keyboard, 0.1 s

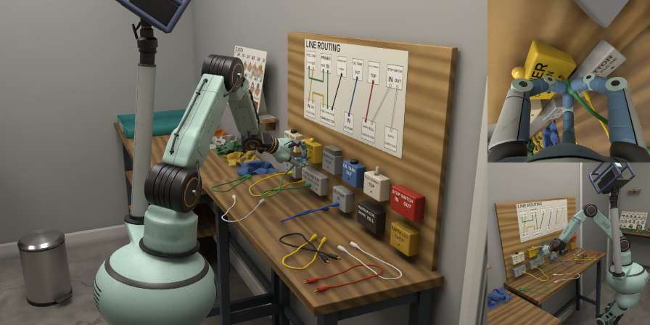R 215 565 1850, 79 47 39, -42 88 -21, 9, tips 0 -11 131, 13 5 132, -11 5 132. Base. Camera 714, -1 29 96, 100 2 0

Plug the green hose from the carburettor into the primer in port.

> f1 w1 x9
